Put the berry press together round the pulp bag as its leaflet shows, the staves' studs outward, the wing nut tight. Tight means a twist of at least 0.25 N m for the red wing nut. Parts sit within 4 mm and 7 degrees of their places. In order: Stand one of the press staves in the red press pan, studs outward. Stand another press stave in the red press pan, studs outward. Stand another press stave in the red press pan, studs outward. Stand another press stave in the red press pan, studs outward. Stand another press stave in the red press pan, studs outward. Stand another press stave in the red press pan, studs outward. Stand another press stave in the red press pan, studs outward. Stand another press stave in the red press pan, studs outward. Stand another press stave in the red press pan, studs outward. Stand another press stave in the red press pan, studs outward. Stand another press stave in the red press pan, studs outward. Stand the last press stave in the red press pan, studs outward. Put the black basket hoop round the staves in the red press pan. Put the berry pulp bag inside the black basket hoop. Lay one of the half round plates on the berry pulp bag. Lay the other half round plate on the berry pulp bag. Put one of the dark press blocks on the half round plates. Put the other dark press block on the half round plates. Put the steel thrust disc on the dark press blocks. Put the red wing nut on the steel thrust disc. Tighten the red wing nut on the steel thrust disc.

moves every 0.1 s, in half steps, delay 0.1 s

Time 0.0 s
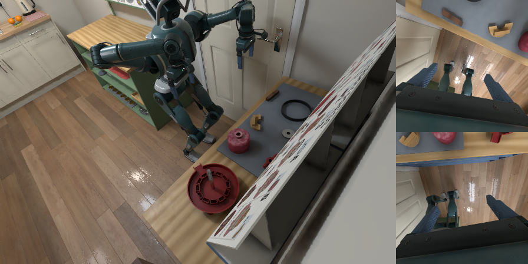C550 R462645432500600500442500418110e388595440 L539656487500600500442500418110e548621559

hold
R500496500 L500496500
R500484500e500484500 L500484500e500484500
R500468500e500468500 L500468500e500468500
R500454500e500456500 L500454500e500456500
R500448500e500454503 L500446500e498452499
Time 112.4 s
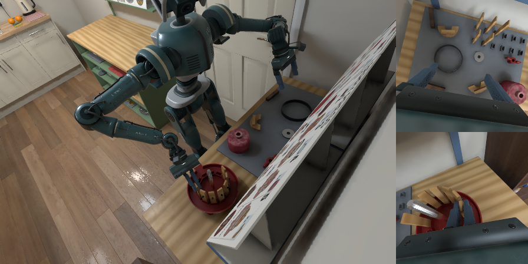C550 R471688332541562433415500447009e383617378 L582662444530591470430500429110e586636529

R500504500
R500504500
hold
R500502500
R500500500
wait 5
R500500500500500500515
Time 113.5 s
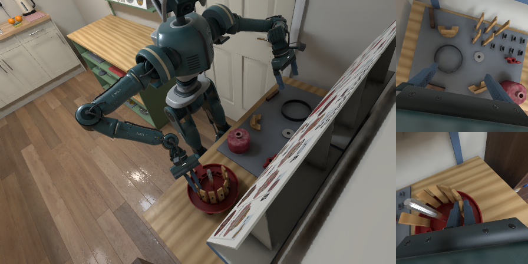C550 R471688332541562433415500447009e383618377 L582662444530591470430500429110e586636529

R500500500500500500510
hold
hold
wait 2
R500494500
R500486500
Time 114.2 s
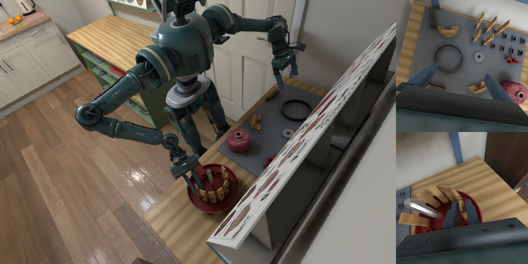C550 R471688332541562433415500447019e383618377 L582662444530591470430500429110e586636529

R498472499
R497464501500500500504
R497458501502498501500
R495456501505498503500
R485458498512496507500
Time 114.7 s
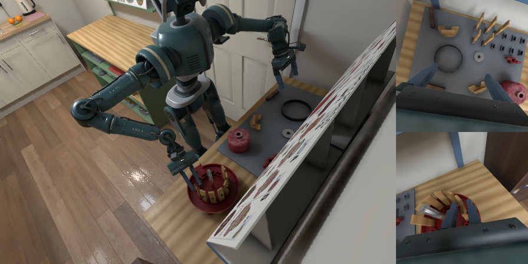C550 R470679332541563435415500447023e380612380 L582662444530591470430500429110e586636529

R479462497518492513508
R472460496522490515500
R470460496523490516505
R472464496522490515500
R474468497520490514503
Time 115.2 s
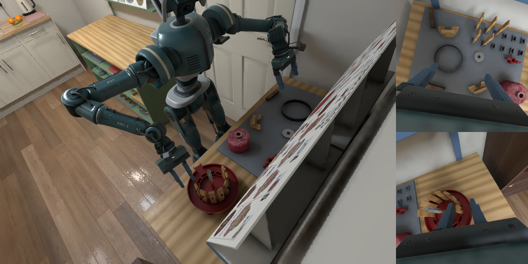C550 R463668331537579451420500440036e376603385 L582662444530591470430500429110e586636529

R479474497515492513500
R485478498513494510500
R490486501509496508500
R493490500507498504500
hold
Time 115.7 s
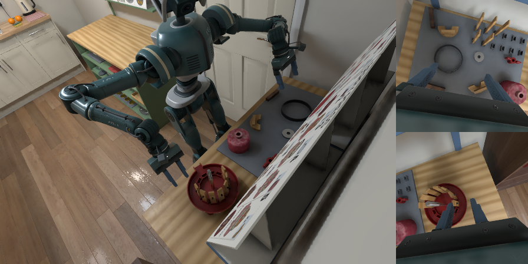C550 R459663331532586461423500436039e376602386 L582662444530591470430500429110e586636529

R498500499502500501504
hold
hold
R500500500500500500497
hold
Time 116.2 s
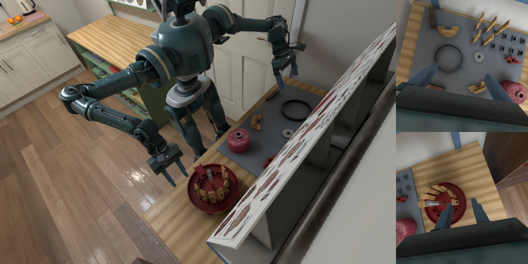C550 R459663331532587462423500436040e376602386 L582662444530591470430500429110e586636529

hold
B500500499
B500498493
B500494480
B501489465
R498502499 B501485452
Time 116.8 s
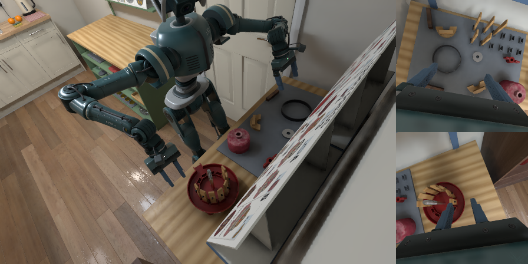C550 R452663330530587461421500439040e369602389 L580662439529591469427500432110e586636520

B501482441
B501479432
B501477427
B500477424
B500477424
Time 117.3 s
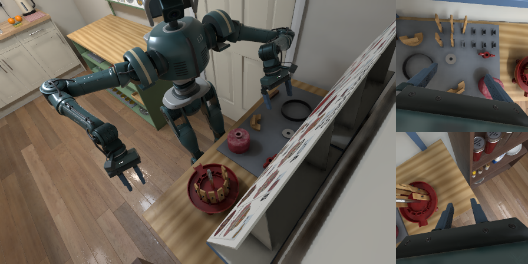C550 R409663329521587455409500459040e340602407 L558662405521591464413500451110e583636481

B500478428
B501480435
B501483443
B501486455
B500490468
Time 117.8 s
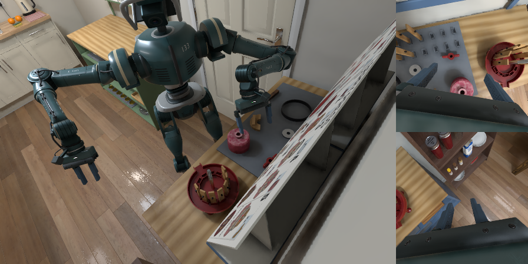C550 R365663339509587451402501482040e319602430 L528662377512591460404500473110e572636447

B500495483
hold
hold
hold
hold
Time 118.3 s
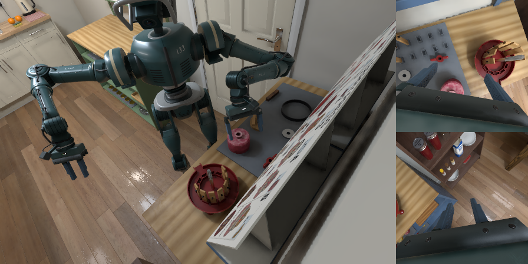C550 R358663342507587451401500486040e316602433 L523662373510591459403500477110e570636443

hold
E508501
E531506
E564512
E597518
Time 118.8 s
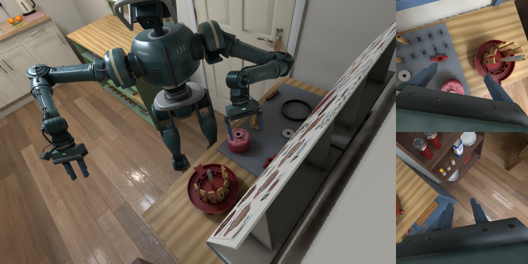C550 R357663342507587451401500486040e316602433 L522662373510591459403500477110e570636443

E620522
E627523
E616522
E588517
E553510
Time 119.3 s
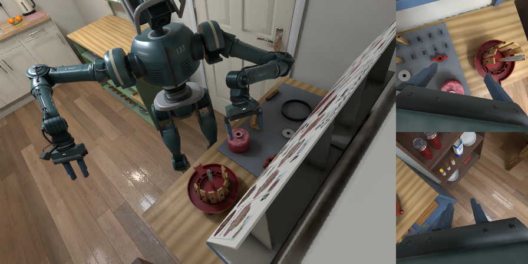C550 R357663342507587451401500486040e316602433 L522662373510591459403500477110e570636443

hold
hold
hold
hold
hold
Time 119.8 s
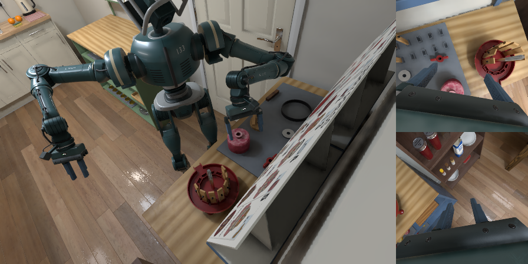C550 R357663342507587451401500486040e316602433 L522662373510591459403500477110e570636443

hold
L507502504500498500500
L516502507500496500492
L529504511500494500500
L540506516500490500487
L552510521500486500500
L563512527500484500488
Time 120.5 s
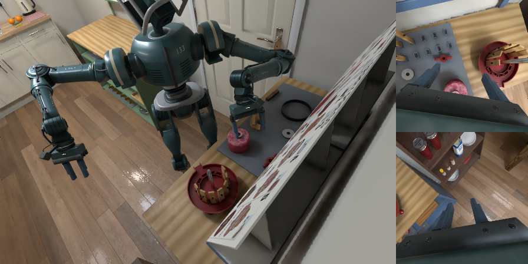C550 R357663342507587451401500486040e316602433 L529663376512591460404500471092e573636451

L577512532500480500500
L586514537500478500484
L592516540500476500500
L596516541500476500483
L599516541500476500500
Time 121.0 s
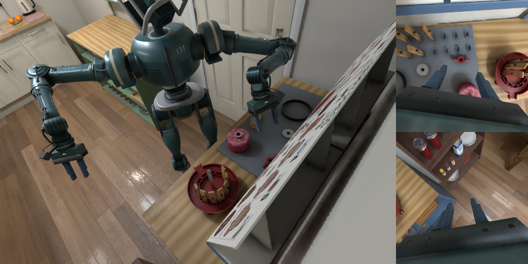C550 R357663342507587451401500486040e316602433 L551667385519591463411500454063e578630471

L597516543500476500484
L599516544501476499500
L596518544500476500487
L590524533500478500500
L580534520500482500496
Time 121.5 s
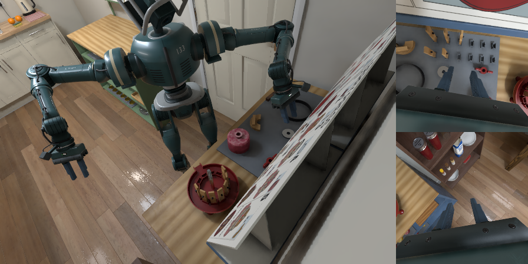C550 R357663342507587451401500486040e316602433 L574671395526591467422500437034e579621485

L564542508500488500500
L550548500501492499500
L534548493501494499500
L522548488
L517546485
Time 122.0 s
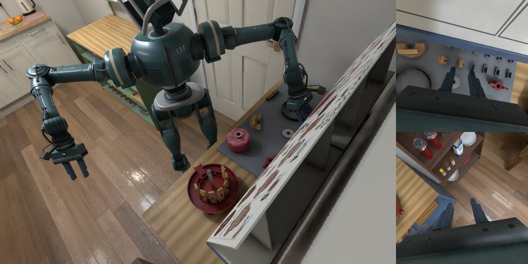C550 R357663342507587451401500486040e316602433 L590683396530591471430500429030e579622486

L517546485
L517542485
L514540488
L510530493
L507520496
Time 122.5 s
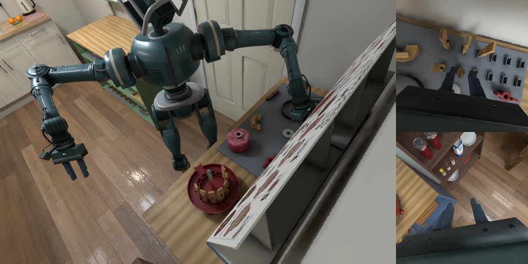C550 R357663342507587451401500486040e316602433 L594695393530591471430500429030e579628482

L503510497
hold
hold
hold
L500500500500500500470
hold
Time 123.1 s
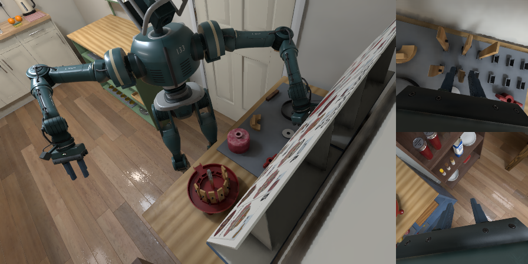C550 R357663342507587451401500486040e316602433 L595696392530591471430500429030e579629482

hold
hold
hold
hold
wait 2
L500492500
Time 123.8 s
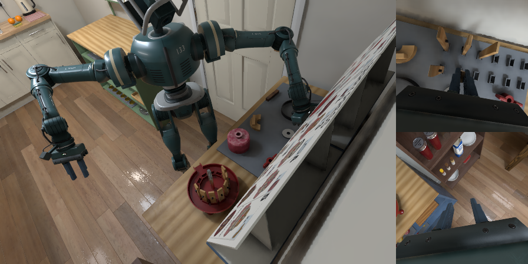C550 R357663342507587451401500486040e316602433 L595696392530591471430500429009e579629482

L500486500
L500480500
L499480499
L497474503
L493466507
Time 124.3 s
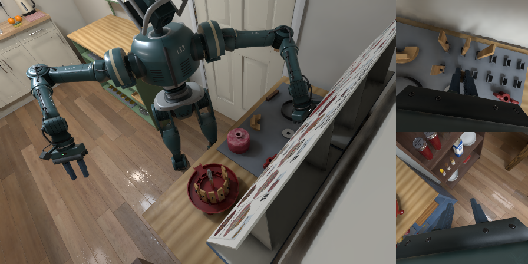C550 R357663342507587451401500486040e316602433 L594692393530591471430500429009e579627483

L488456513
L482446516
L478440518500502500500
L474440516500506500500
L463444510500514500500
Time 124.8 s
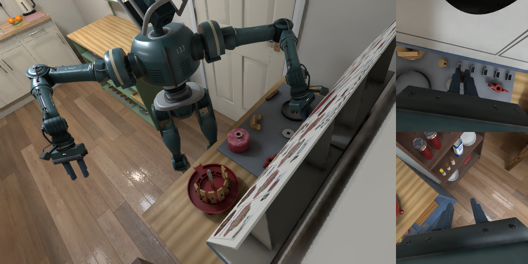C550 R357663342507587451401500486040e316602433 L589678397530591470428500430009e579620488

L455448504500524500500
L449462496500532500500
L449478490501536501500
L449490484501538501500
L451494484500538500500
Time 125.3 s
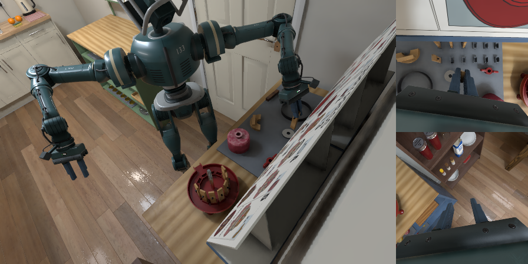C550 R357663342507587451401500486040e316602433 L577669395520591464412501453009e578618490

L451496484499538501500
L451496484499536501500
L453496483500536500500
L454496484500538500500
L454496484500538500500
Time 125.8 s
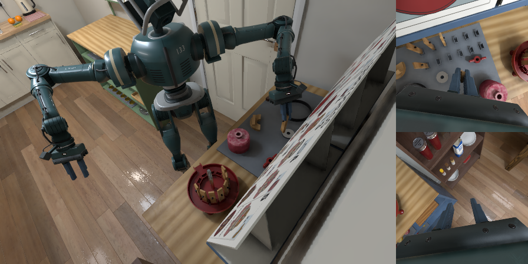C550 R357663342507587451401500486040e316602433 L564668391507591459401500485009e579620487

L453496486500538500500
L453496486500536500500e502508480
L453498486500536500500
L451496484500538500500
L452496487501538501500
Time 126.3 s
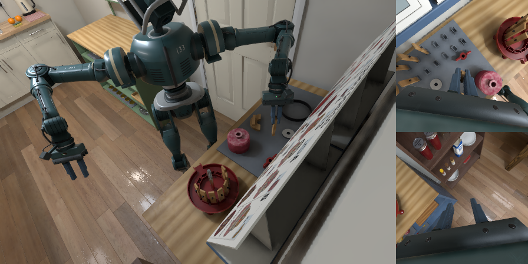C550 R357663342507587451401500486040e316602433 L552667388492591459402501519009e579623481

L452494487501538501500
L452494487500536500500
L450494486499536501500
L452494487499538501500
L452494487500538500500
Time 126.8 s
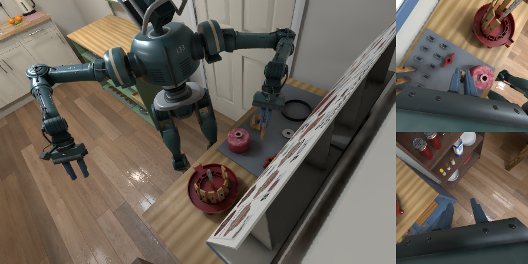C550 R357663342507587451401500486040e316602433 L540666384480591463412500548009e579628475

L452494487500536500500e496512458
L453496489500536500500
L453496489500538500500
L453496489500538500500
L454496487500538500500
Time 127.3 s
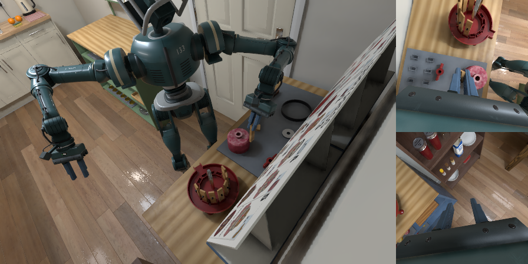C550 R357663342507587451401500486040e316602433 L526664381468591473436500577009e577632461

L454496487500538500500
L454496490500536500500
L454496490500536500500
L456496489500536500500
L457496487500538500500
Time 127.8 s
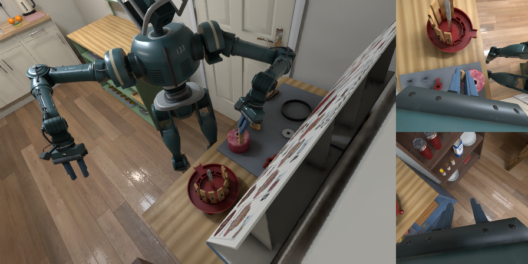C550 R357663342507587451401500486040e316602433 L514663378461591486466500594009e572636448

L456496489500538500500
L454496487500536500500
L456498486500536500500
L457502484500538500500
L457504481500538500500
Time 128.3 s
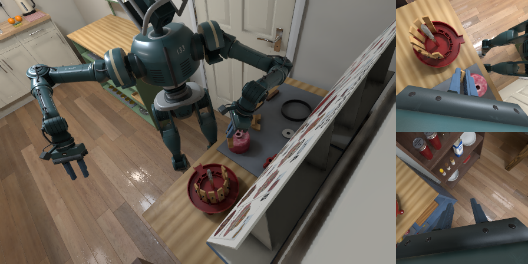C550 R357663342507587451401500486040e316602433 L503663374458591500500500600009e564637434

L460512476500536500500
L461518469499536499500
L466528460499536499500
L470534453499534501500
L475540451499530501500
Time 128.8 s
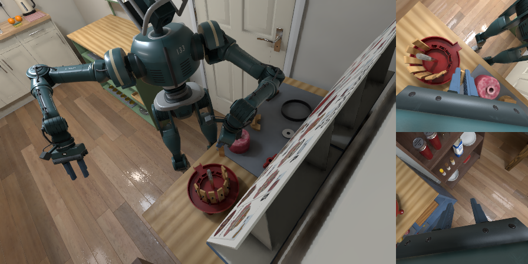C550 R357663342507587451401500486040e316602433 L494667367460591513530500595009e555638423

L477542454499526499500
L483542465499520499500
L489540476499512499500
L494538489500506500500
L497530497
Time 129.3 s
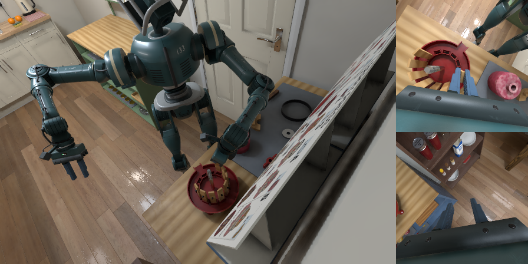C550 R357663342507587451401500486040e316602433 L489679357463591520548500588009e542640413

L500524500
L501518501
L501512501
hold
hold
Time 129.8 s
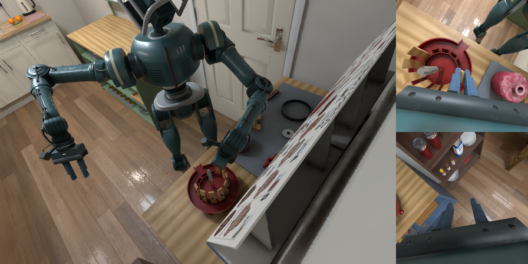C550 R357663342507587451401500486040e316602433 L489683358463591520548500588009e542642414

hold
L500500500
L499502501
L499506501
L499510501
L500510500
L500510500
L500510500
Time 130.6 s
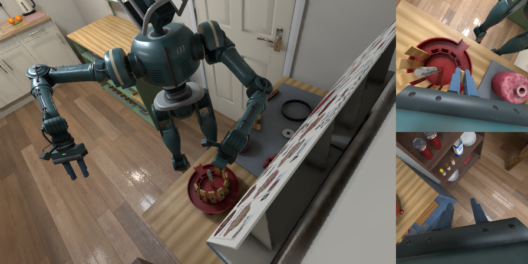C550 R357663342507587451401500486040e316602433 L489685358463591520548500588009e541643414

L500510500
L500508500e503496500
L499508499
L499508499
L497506500
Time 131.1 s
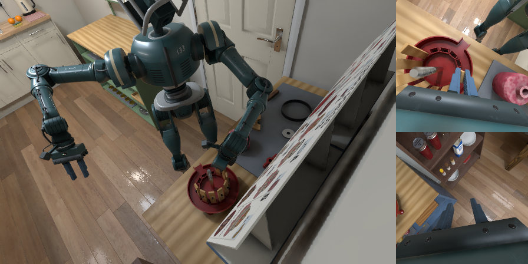C550 R357663342507587451401500486040e316602433 L489687358463591520548500588009e541643414

L499506501
L500506500
hold
L500504500
hold
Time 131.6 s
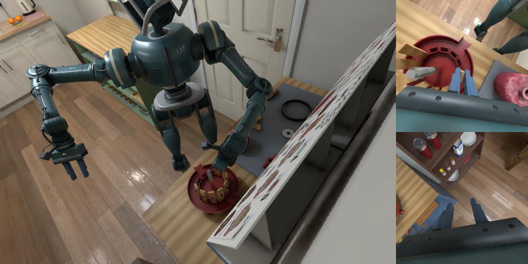C550 R357663342507587451401500486040e316602433 L489689358463591520548500588009e541644414

hold
L501504501
hold
L500500500
hold
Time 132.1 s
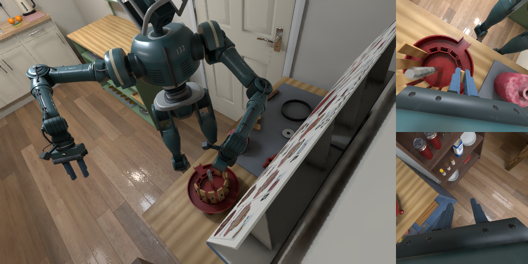C550 R357663342507587451401500486040e316602433 L489689358463591520548500588009e541644414

hold
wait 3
L501500501500500500514
L501500501500500500510
hold
hold
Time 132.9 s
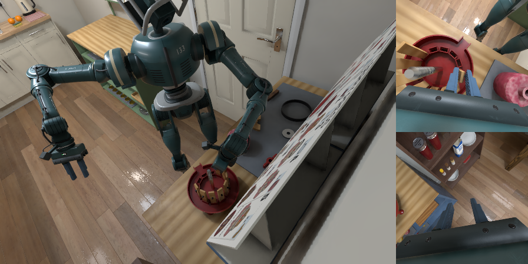C550 R357663342507587451401500486040e316602433 L489689358463591520548500588019e541644414

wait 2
L500494500
L499484499
L499472499
L499464499
L500458500500498500500
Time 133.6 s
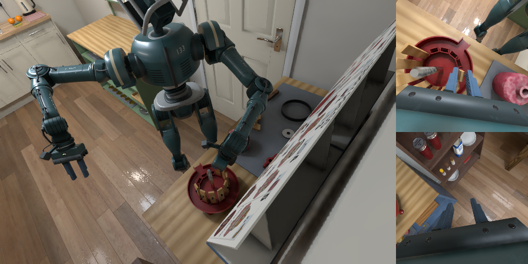C550 R357663342507587451401500486040e316602433 L489686358463591520548500588019e542643414

L503456503500494500503
L505462510500484503500
L509468517502476504503
L512470522502470504500
L513468524502468504500
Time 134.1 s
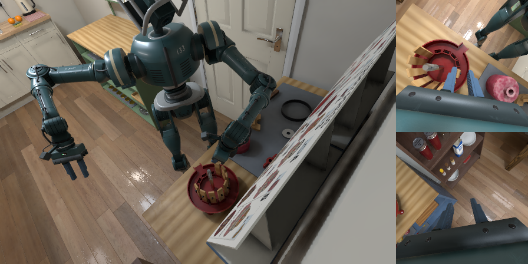C550 R357663342507587451401500486040e316602433 L490676360460590516538500592025e546640416

L518472522502466504500
L522476518502464504504
L526482516502464507500
L527488515502464507500
L532492513500464506500e539498546
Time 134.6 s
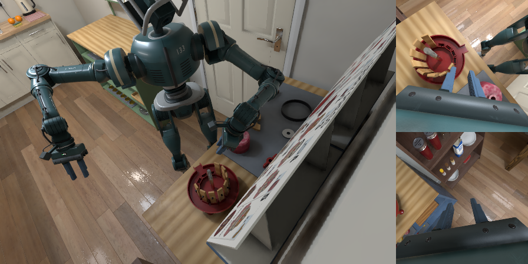C550 R357663342507587451401500486040e316602433 L496669365453588502504500600029e558642428

L536494512500464506500
L539498512500464506500
L540502510499464507500
L540506507497464506500
L541504506497464506500
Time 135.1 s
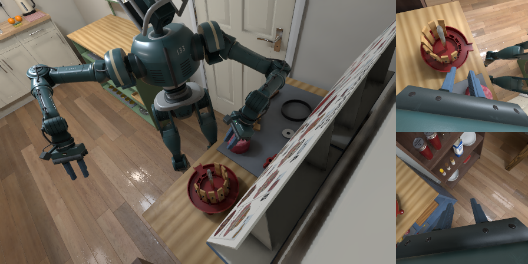C550 R357663342507587451401500486040e316603433 L504668368450586487474500597029e566641439

L543504507497464506500
L543506507497464506500
L544508506497464506500
L544506506497464506500
L544506506496464504500
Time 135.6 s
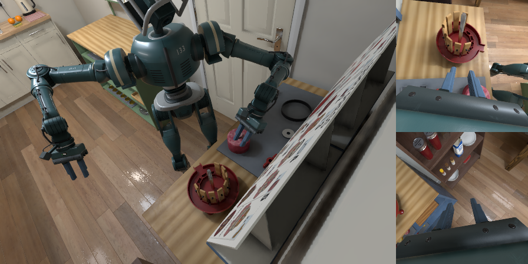C550 R357663342507587451401500486040e316603433 L515669370454583468444500583029e572641453

L545506507496464504500
L544506509496464504500
L544508509496464504500
L545506507494464503500
L547506509494464503500
